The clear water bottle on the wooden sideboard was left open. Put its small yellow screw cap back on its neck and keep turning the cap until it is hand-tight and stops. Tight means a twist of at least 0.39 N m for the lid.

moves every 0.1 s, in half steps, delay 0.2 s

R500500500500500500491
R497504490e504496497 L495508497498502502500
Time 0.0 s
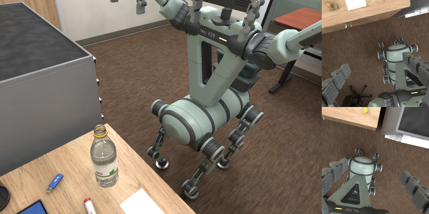C541 R477549414500600500433500574116e463527488 L533544367500600500433500574116e608522361

R492512477500498500483e511490490 L486520490495504509500
R486526460500496500500e518484483 L473538482492508515500
R479540442500496500479e524482472 L462554475489512522500
R473550431500496500500e520492459 L455568468488512526500
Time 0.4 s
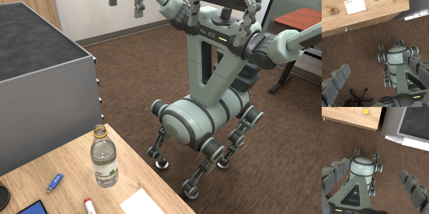C541 R476551410500600500432500573107e464526487 L530547365495600497435499576116e609523360

R473558429500494500492e508512448 L450576463486514528500
R473564431498494502500 L448580461486516530500
R473570431498494502487 L446582462486516530500
R476572435498494500500 L448580463484516531500
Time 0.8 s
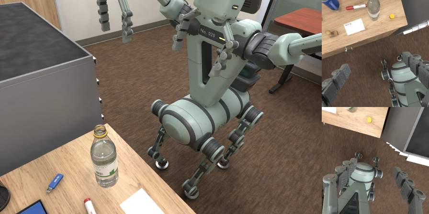C541 R471563396501600501429500571082e467525478 L520563358475596489444495582116e614531354

R479574439498494500487 L448580463485514533500e529554477
R479576442498494500500 L448578463485516533500e530554481
R479580442498494500488 L450576465484516531489e526554482
R480584446498494500500 L451572467484516531500
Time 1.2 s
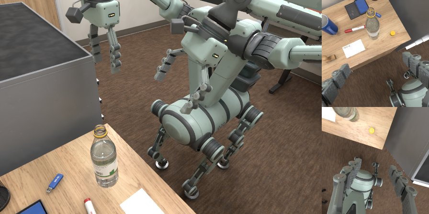C541 R465579381500600501426500567064e467533466 L508581350452586483455493589116e619544348

R483584452498494502500 L451568467485516533478
R485586456500494502500 L453564469485514533500
R486590458500494500500e506546463 L453560473484514531500
R487592466498496500500 L456550478486516530500
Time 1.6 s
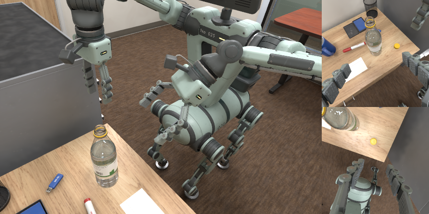C541 R461597370500600501423500564056e467544455 L497597343432571481468495595112e623555344

R488592472498498500500 L461540482488514528500
R493584479 L466532487491510522500
R496572486 L468528489494504511500
R497556494 L479516493
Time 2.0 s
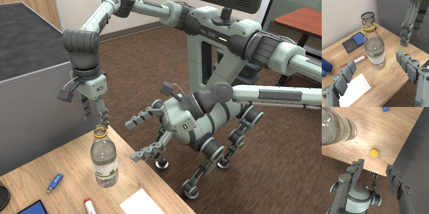C541 R458618363501600501421500562056e468555447 L487608338417553483479499598094e623565342

R500540498 L491506497
R500520500
hold
R500502500
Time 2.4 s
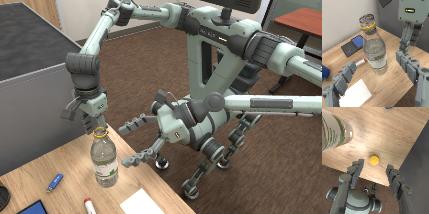C541 R458629361500600500421500562056e467561446 L484611337415550483480500598094e620568340

hold
R500500500
R500506500 L492504499
R502518500 L479510497
R502530502 L467518495
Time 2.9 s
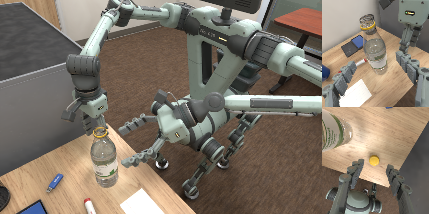C541 R458629361500600500421500562056e467562446 L483611337415550483480500598094e619568340

R500534502 L458524492
R500534500 L458522492e457500494
R500532500500500500484 L465520493500500500482
R502524500 L473514494
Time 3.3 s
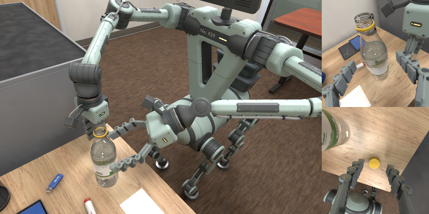C541 R458636362500600500421500562056e466564446 L475615336415550483480500598094e612568339

R500516500 L481512495
R500510500 L490506498
hold
hold
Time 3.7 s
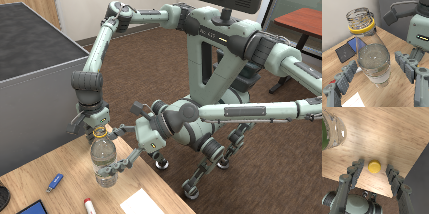C541 R458641362500600500421500562052e466567445 L470618334415550483480500598085e605569338

R500498500500500500461 L500500500500500500478
R500500500 L500502500
hold
hold
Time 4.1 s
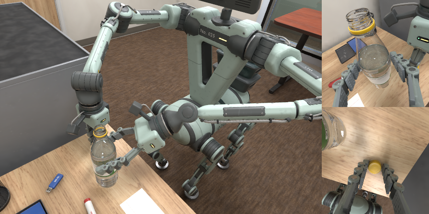C541 R458641362500600500421500562031e466568445 L470618334415550483480500598065e604569338

hold
hold
hold
L500500500500500500490
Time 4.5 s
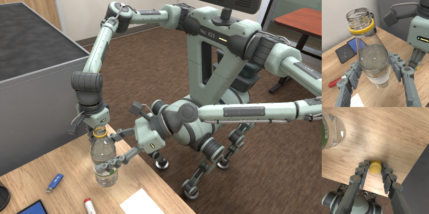C541 R458641362500600500421500562030e466568445 L470618334415550483480500598060e605569338

hold
hold
hold
hold
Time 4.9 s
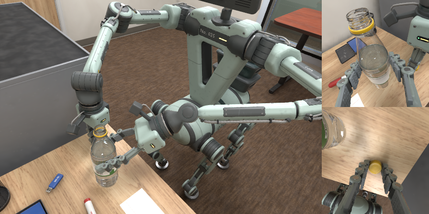C541 R458641362500600500421500562030e466568445 L470618334415550483480500598060e605569338

R500482500e502486502
R500460500e505474503
R500434500e508464501 L500502500500500500504
R500416500
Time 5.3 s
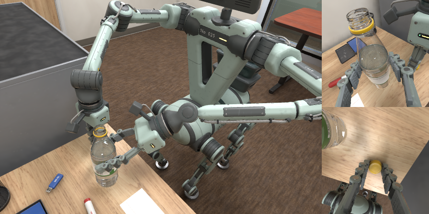C541 R458638362500600500421500562030e466566446 L470618334415550483480500598059e605569338

R500404500
R504400497 L500500502
R504398497 L502496512
R506400497 L506490523
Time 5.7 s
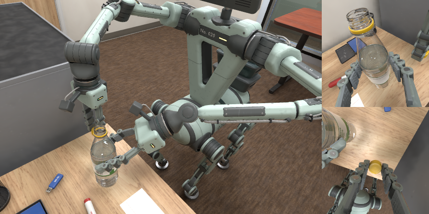C541 R458619362500600500421500562030e468558446 L470618334415550483480500598059e605569338

R508400497 L508488539
R513400494 L509486549
R523406489 L512490555
R534420485 L512494555
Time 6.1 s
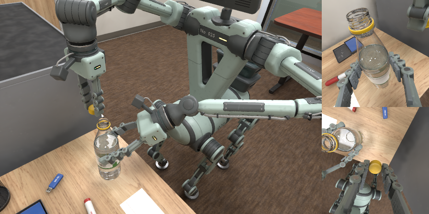C541 R460596361501600500421500562030e474550444 L471617341415551483480500598060e605569338

R545454479 L509500549
R549488476 L508504541
R539508480 L506506529
R526512488 L505508519
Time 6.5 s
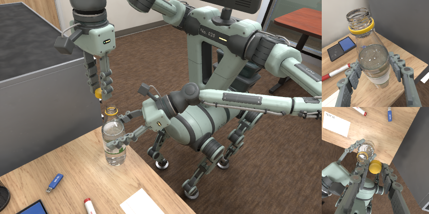C541 R467582358500600500421500562030e487546436 L473617351415550482480500598060e606571338

R511508494
R504504497 L501500504
hold
hold
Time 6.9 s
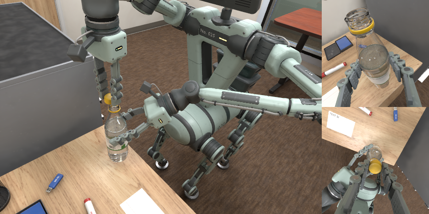C541 R473584355500600500421500562030e490546434 L474618356415550483480500598060e605573338

R505506503
R509512507
R505512507
R503512504
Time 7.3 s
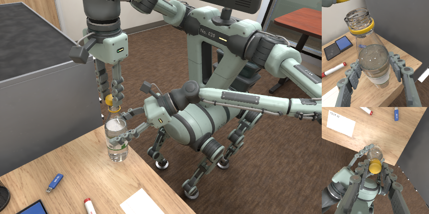C541 R474585355500600500421500562030e489546435 L474618356415550483480500598060e605573338

R502512502
R500512502
R500514500
R500514500
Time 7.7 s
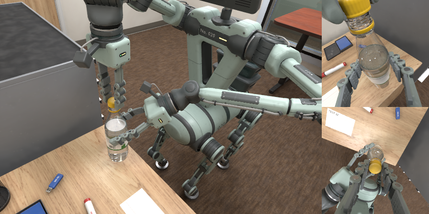C541 R475588356500600500421500562030e485546438 L474618356415550483480500598060e605573338

R500508500
hold
hold
R500504500500522500500
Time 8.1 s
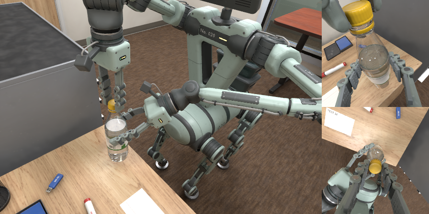C541 R474589356500600500421500562030e484546438 L474618356415550483480500598060e605573338

R500504500500548500500e504492501
R500504500500570500500
R500504500500588500500
R500504500500600500500
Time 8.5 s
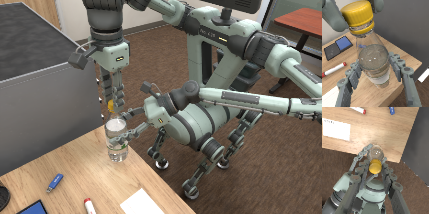C541 R474589356500600500439500579030e484545439 L474618356415550483480500598060e605573338

R500504498500604500500
R500504498500606500500
R500504500500608500500
R500504500500608500500
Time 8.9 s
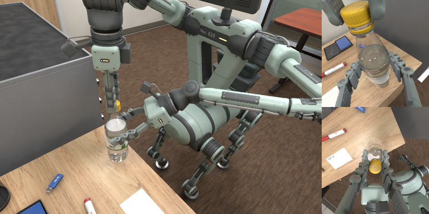C541 R474589356500600500510500599030e485544439 L474618356415550483480500598060e605573338

R500504498500608500500e510490499
R500504498500606500500
R500504498500606500500
R500504498500608500500
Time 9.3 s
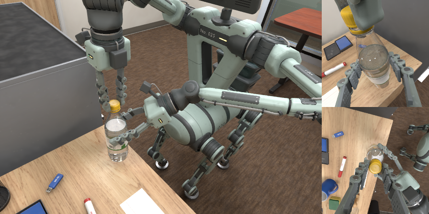C541 R474589356500600500580500560030e486543439 L474618356415550483480500598060e605573338

R500504498500608500500
R500504498500608500500
R500504498500608500500
R500504498500606500500e510490499
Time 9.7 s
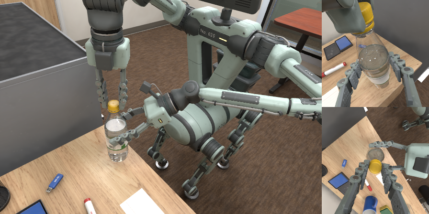C541 R474590356500600500598500482030e487541439 L474618356415550483480500598060e605573338

R500504498500606500500
R500504498500608502500e500500500
R500504498500608502500
R498504498500606500500
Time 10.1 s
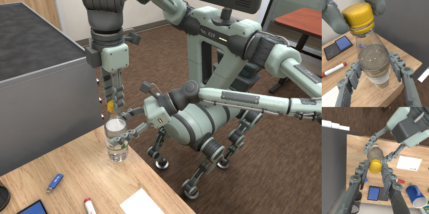C541 R475590356500600500554500416030e489540439 L474618356415550483480500598060e605573338

R498504498500604500500e498502500
R498504498500598500500
R498504500500586500500
R500504498500572502500e498506500
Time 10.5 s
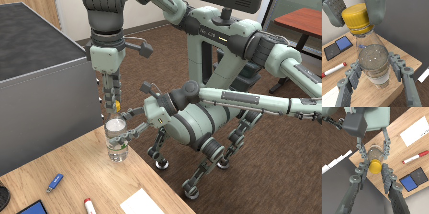C541 R475590356500600500487500401030e489540439 L474618356415550483480500598060e605573338

R500504498500562502500
R498504498500550500500
R498502500500538500500
R498502498500524500500
